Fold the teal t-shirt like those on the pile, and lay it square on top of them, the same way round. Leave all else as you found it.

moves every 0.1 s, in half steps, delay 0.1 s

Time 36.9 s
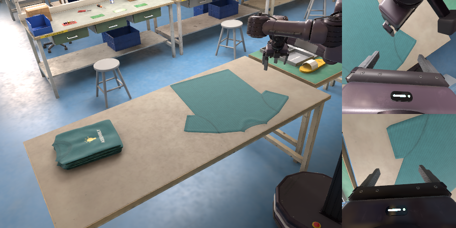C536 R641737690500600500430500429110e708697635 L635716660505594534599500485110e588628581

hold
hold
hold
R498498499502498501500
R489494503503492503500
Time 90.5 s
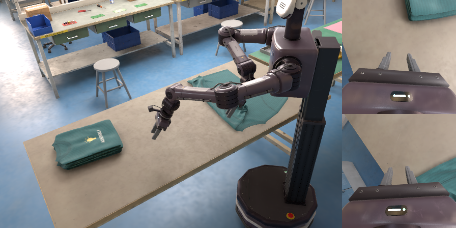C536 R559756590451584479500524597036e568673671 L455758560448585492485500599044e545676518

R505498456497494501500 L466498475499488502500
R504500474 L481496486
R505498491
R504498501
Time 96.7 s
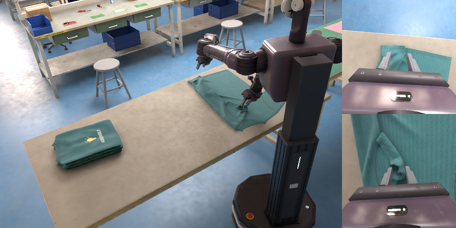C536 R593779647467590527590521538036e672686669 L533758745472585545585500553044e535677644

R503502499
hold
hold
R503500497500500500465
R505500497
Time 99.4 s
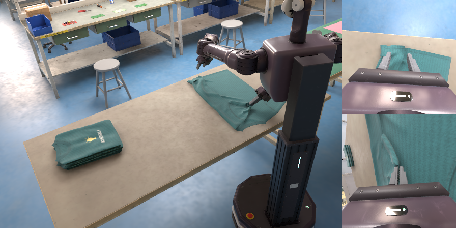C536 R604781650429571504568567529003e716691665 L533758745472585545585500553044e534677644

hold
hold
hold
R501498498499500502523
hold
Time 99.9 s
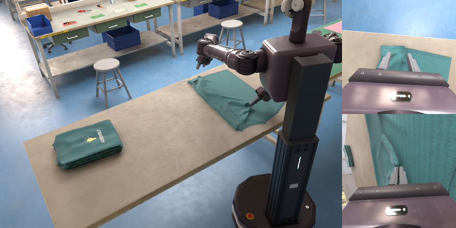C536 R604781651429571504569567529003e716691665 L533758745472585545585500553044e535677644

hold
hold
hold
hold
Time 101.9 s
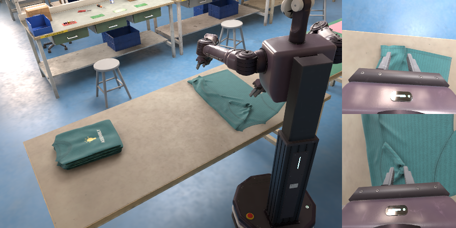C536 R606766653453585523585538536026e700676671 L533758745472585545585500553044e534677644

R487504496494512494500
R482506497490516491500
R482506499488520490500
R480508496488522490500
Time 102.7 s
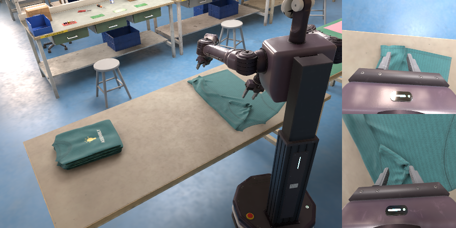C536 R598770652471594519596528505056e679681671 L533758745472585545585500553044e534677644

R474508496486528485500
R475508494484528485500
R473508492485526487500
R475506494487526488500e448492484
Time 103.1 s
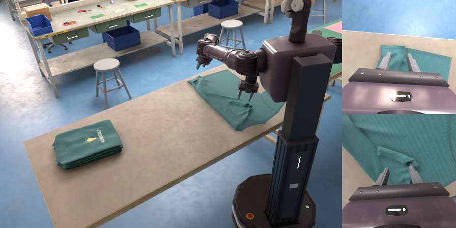C536 R592771652484598513597518485056e669683668 L533758745472585545585500553044e534677644

R476506495487524488500e447484482
R478504495488522490500e455492482
R483504495488520490500
R485504495490516493500
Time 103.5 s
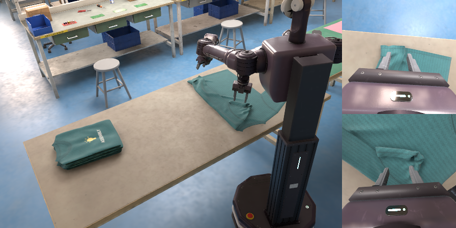C536 R587773651495600506594507466056e658681664 L533758745472585545585500553044e535677644

R487506496494514494500
R494524498497508497500
R502540501
R505542504
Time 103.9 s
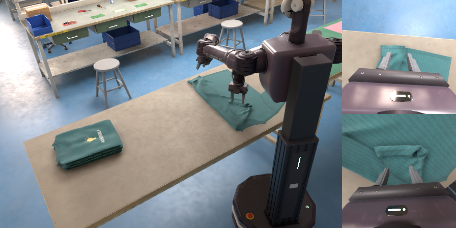C536 R584776650500600500590500456056e652684661 L533758745472585545585500553044e535677644

R506536506
R509522511
R513506519
R514500523
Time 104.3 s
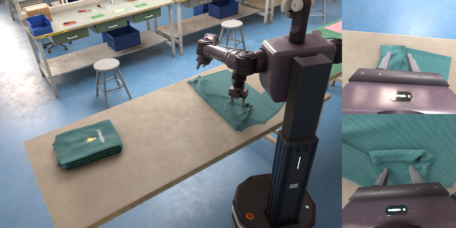C536 R585784652500600500590500456056e653688660 L533758745472585545585500553044e535677644

R515498526
R517498526
R517498526
R517498526
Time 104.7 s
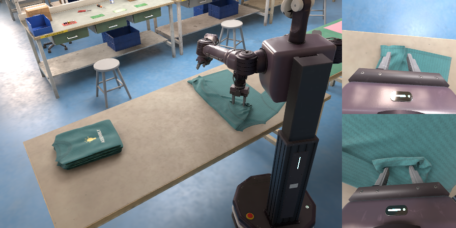C536 R587784658500600500590500456056e656687662 L533758745472585545585500553044e535677644

R516498524
R512498514
R505498504
hold
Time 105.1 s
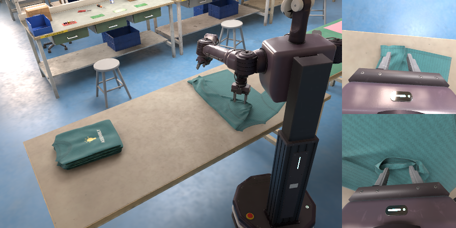C536 R590784663500600500590500456056e659687664 L533758745472585545585500553044e534677644

hold
hold
hold
hold
R508498509
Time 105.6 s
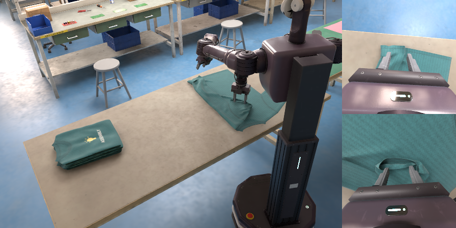C536 R590784663500600500590500456056e658686664 L533758745472585545585500553044e534677644

R513498519
R516498524
R516500524
R514500523
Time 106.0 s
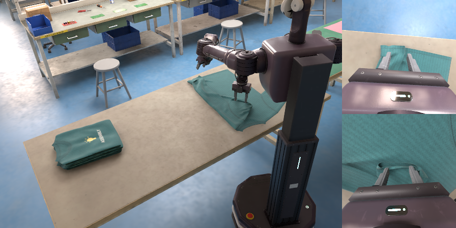C536 R592784667500600500590500456056e660686665 L533758745472585545585500553044e534677644

R514498521
R514494521
R514488521
R514476521503494503500
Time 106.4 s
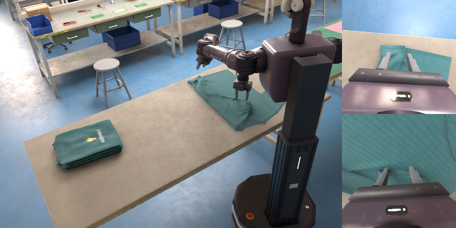C536 R595784673500600500590500456056e663685666 L533758745472585545585500553044e534677644

R514462521507488504500
R514448521511486505500
R513438519513484506500e527456513
R512438516513480506500e524452512
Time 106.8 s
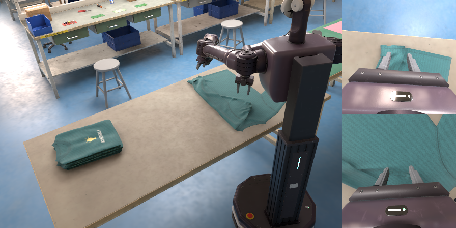C536 R598775678496600506593506464056e668680668 L533758745472585545585500553044e534677644

R509444511513480504500e523462507
R505466504510488503500e512482502
Re502494501
R503500499
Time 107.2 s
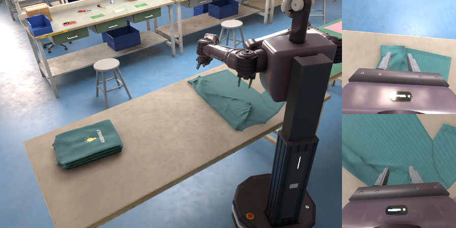C536 R599765680492599513596511476056e674672670 L533758745472585545585500553044e534677644

hold
R505500497500498500480 L501498496500500500490
R514500496501494498500 L503500497
R525500495503488499500 L503502497498500499500
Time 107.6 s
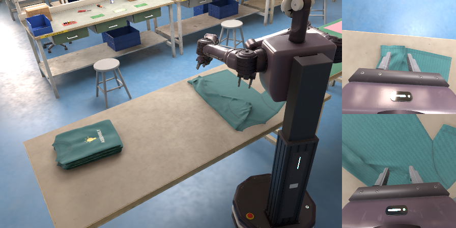C536 R599765680492599513597511477056e674671670 L533758745472585545585500553044e534677644

R533500495504482499500 L505504497
R537500495504478499500 L504506499498498499500
R542500494504476499500 L503508499497498497500
R545500495505474497500 L503508497
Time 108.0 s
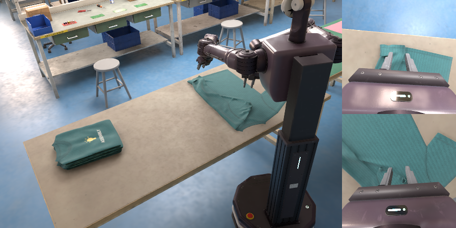C536 R606766679491599515599510491036e680670671 L533760745472586543584500554034e536677645

R548500494505472497500 L505508497496500499500
R549502492505470497500 L505508497496498499500
R554502494505468497500 L503508499497498497500
R555500492506468500500 L504510499497498497500
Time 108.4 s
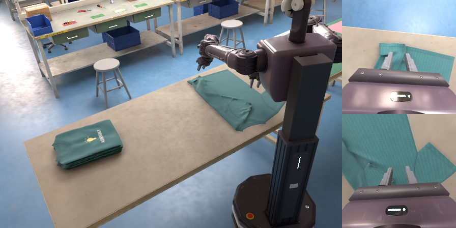C536 R618766678489598517598508517036e692667672 L534762745474588540584500555034e539679647

R555502492507468498500 L503510497
R555502492505468497500 L505510497496500499500
R552502493505468497500e549484490 L503510497497498497500
R552502493507470498500 L505510497497498497500
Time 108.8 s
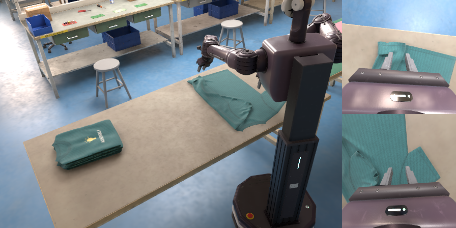C536 R629767677486597518591505541036e704664670 L534765746475589537583500556034e542681648

R549500492507472498500 L503508497496498499500
R544500493504474499500 L503508497496500499500
R542502494503476499500 L503508497
R540502493504478499500 L503506497499498497500
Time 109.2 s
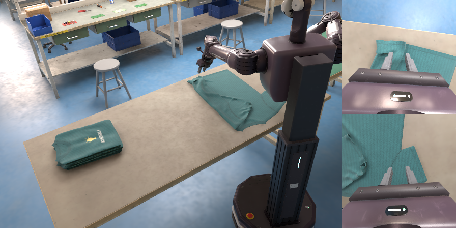C536 R639767676484597519581502558036e715662667 L535768746476591535583500556034e546682650

R533500494504480499500 L503504497499498497500
R526500496503484499500 L503504497498500499500
R515500498
R505500497501498498500
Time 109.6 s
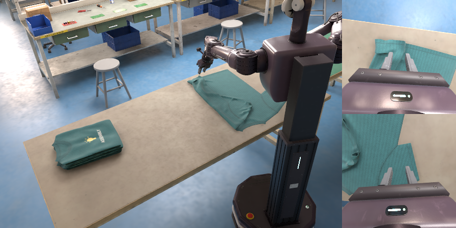C536 R645768675482597519574501567036e720662665 L535769746477591534582500557034e548683651

hold
R499498497500500500500
hold
hold
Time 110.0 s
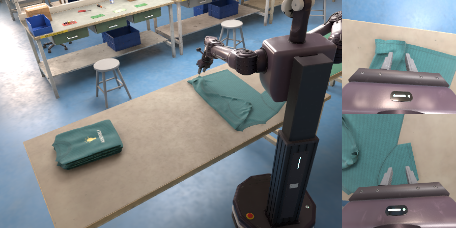C536 R645768675482597519574500568036e721661664 L535769746477591534582500557034e548683651

L502496494
L502496492
hold
hold
hold
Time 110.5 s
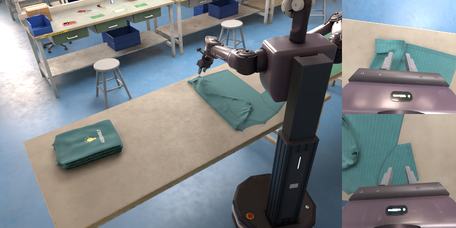C536 R645768675482597519574500568036e721661664 L535769746477591534583500556034e548683651

B500500499
B502503490
B505508475
B508513458
B510516446
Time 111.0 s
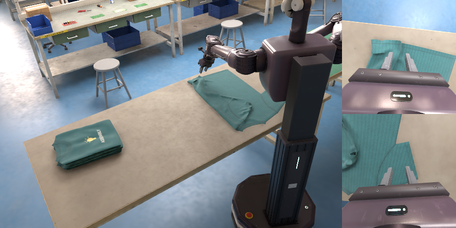C536 R648768676483597520577500564036e724661660 L542768752478591535585500552034e550683658

B512518438
B513519435
B512518438
B510516446
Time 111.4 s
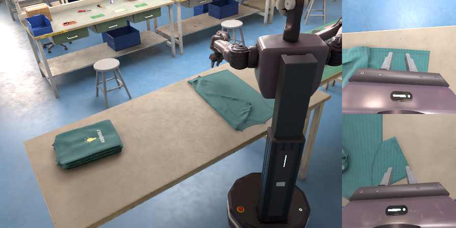C536 R657768677487597522587500550036e729661650 L565769769484591538593500537034e557683673

B507512459
B504507475
hold
hold
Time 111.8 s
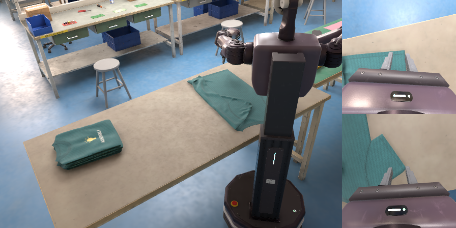C536 R664768676490597524592500539036e732661640 L585769779489591539597500525034e565683685

hold
R501500498
hold
hold
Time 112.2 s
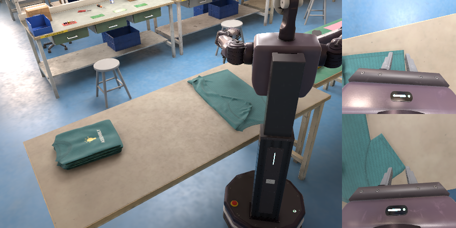C536 R665768675490597524592500539036e732661640 L585769779489591540597500525034e565683685

hold
hold
hold
Le511516499
Le506524495
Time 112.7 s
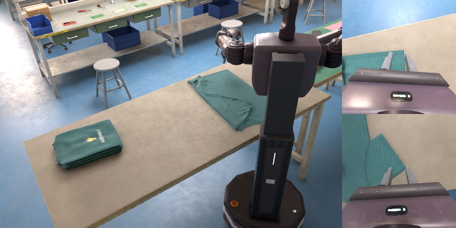C536 R665768676490597524592500539036e732662640 L585769779489591540597500525034e565683685

Le506526495
Le506524495
Le506524495
Le506522495
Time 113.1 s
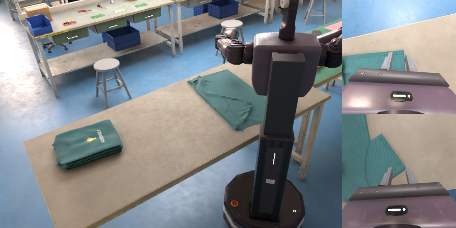C536 R665768676490597524592500539036e732661640 L585769779489591540597500525034e563688684

Le504522495
Le504524495
Le504522495
Le504524493
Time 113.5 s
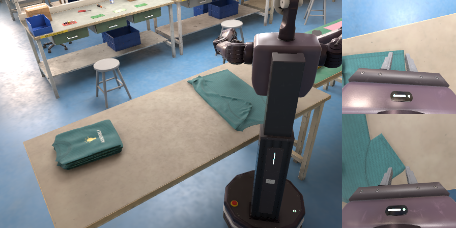C536 R665768676490597524592500539036e732662640 L585769779489591539597500525034e562693683

Le505526491
Le505528491
L501498496e505526491
Le507528490
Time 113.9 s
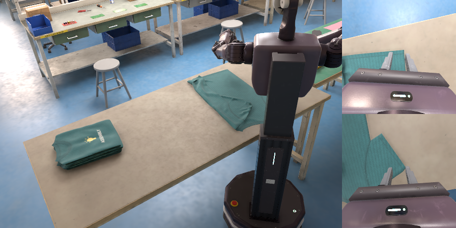C536 R665768676490597524592500539036e732662640 L585769779489591539597500525034e560699681

Le508528488
L501498496e510528488
Le510528486
Le512528487
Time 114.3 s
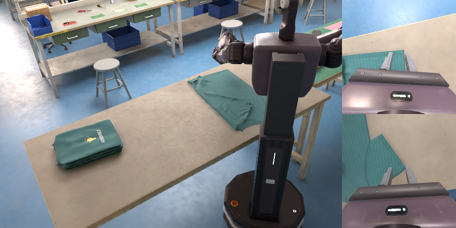C536 R665768676490597524592500539036e732662640 L585769779490591539597500525034e561706678

Le512526487
Le515526486
Le517524486
R501500498 Le518520489
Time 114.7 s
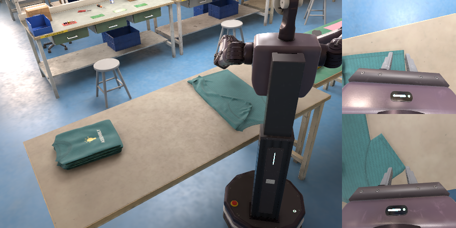C536 R665768676490597524592500539036e732662640 L585769779490591539597500525034e563715673

R501510498498500499500 L501506498
R501520496 L500518500500498500500
R501532496496500499500 L497528501498498499500
R501540498495500496500 L499532502498498499500
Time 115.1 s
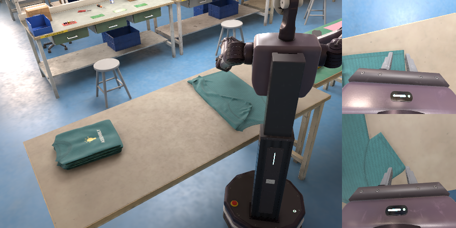C536 R665770675490597523592500539036e732663640 L585771779489592539597500526034e565716672

R499542496493500496500 L499536502498496499500
R499542496494500498500 L499536502498496499500
R501536496496500499500 L500530500498498499500
R503530497496500499500 L501524498498498499500
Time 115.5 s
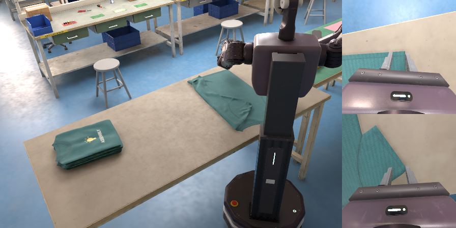C536 R665779675492598518592500539036e729668644 L585779781489592537596500528034e568713675

R501520496 L501516498
R499512497 L501510496
R501510498 L500508494
R501512498 L498508493
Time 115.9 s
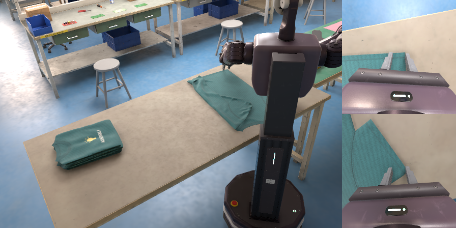C536 R665785675493598516592500539036e727672645 L585784781489593536596500529034e571709677

R501510498 L500508494
R501508498 L500506494
hold
hold
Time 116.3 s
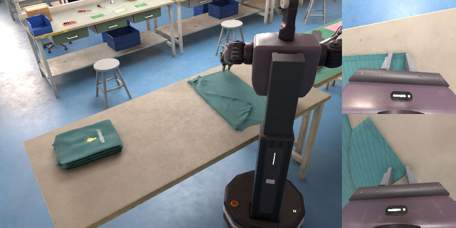C536 R665787675493598516592500539036e727673646 L585786781489593536596500529034e572709677

hold
R493502496499500497484 L493502489500500500490
R485502493 L487502488500500500490
R487502494500500500500 L487502488500500500490
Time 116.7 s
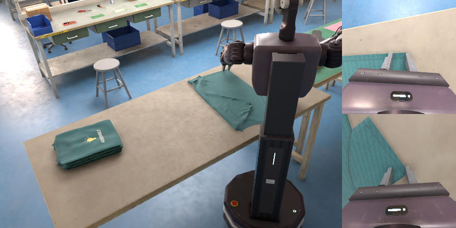C536 R665787675493598516592500539036e726673646 L585786781489593536596500529034e572709677

hold
hold
L502502494499500497491
hold
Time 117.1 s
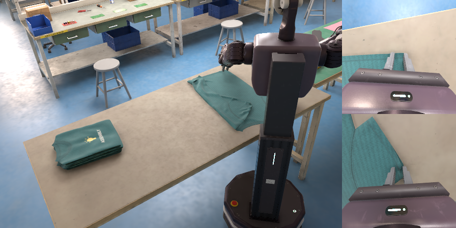C536 R663787674493598516592500539020e725673647 L583786780489592536596500529018e570711676

L500502492
hold
hold
R495502494500500500490 L493502489500500500492
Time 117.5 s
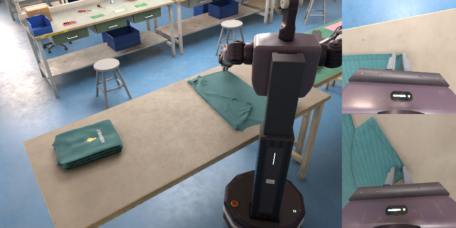C536 R663787674493598516592500539020e725673647 L583786780489593536596500529016e570711676

R488502492500500500490 L487502488499500502492
R490502493500500500490 L488502490500500500495
hold
hold
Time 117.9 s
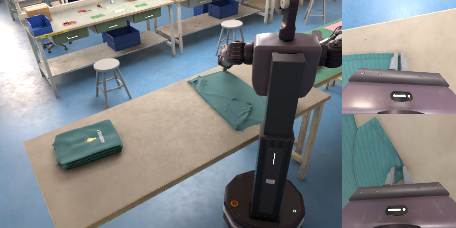C536 R661787674493598516592500539019e724674647 L582786780489592537596500529006e568713675

R501502496500500500494
R501502496500500500495
hold
hold
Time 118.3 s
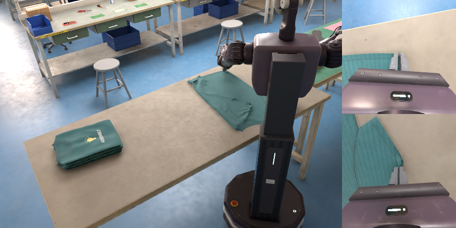C536 R661787673493598516592500539003e725674647 L582786780490592537596499529006e568713675

hold
L500502494
hold
hold
R501490498499500502500 L500498494
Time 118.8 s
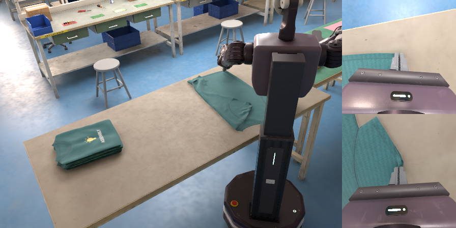C536 R661787673493598516592500539003e725674647 L582786780489592537596500529002e568713675

R499476497499500504500 L500496494
R497466497498500506500
R495458494499500510500 L500494494
R490452493498500512500 L500494494501498498500
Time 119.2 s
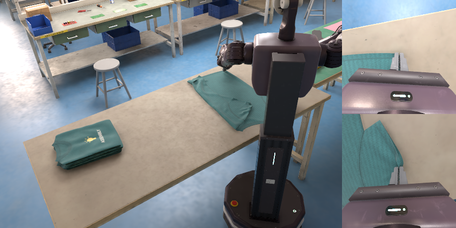C536 R661782673489598515592504539003e727672646 L582786780489593536596500529002e567713674

R484448491498500512500 L500494494
R478446489500500513500 L499490496503500497500
R473446487500500515500 L499486496506500494500
R465444483497500516500 L498480493510498488500
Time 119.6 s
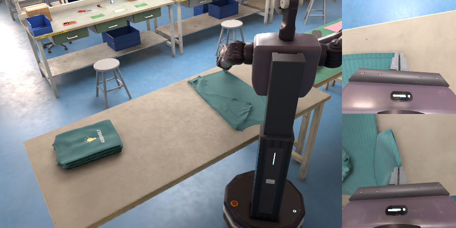C536 R656769671478596515591515539003e733666640 L582784779492592538596496529002e565715673

R458446481497502516500 L494474492510498486500e480530475
R451448476498502514500 L492474491510498486500
R447452475498500514500 L488474492513496485500
R441458475500500515500 L484474491513496485500
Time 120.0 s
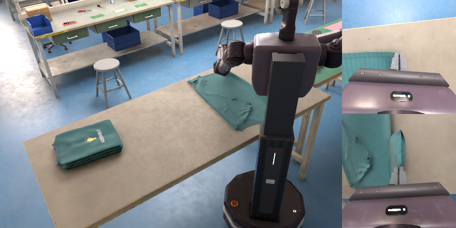C536 R647759667469594513590524537003e734664638 L580780778499589545594486530002e561721668

R437462472500502513500 L483474488514496483500
R432466469501502509500 L477474487516496482500
R430472470 L473476485516496482500
R426478469504500501500e442488547 L471480485516494482500
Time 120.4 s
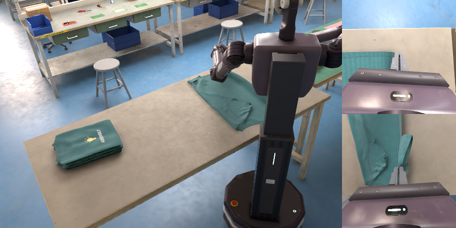C536 R633751661462591514588531537003e730663642 L576774776509583555590470531002e555728660

R427482467504500501500e429488547 L469484484516494482500
R428488467504502501500e430492543 L469488484514494483500
R432494469503502503500 L471490485513496485500
R442498472 L477494487510498488500
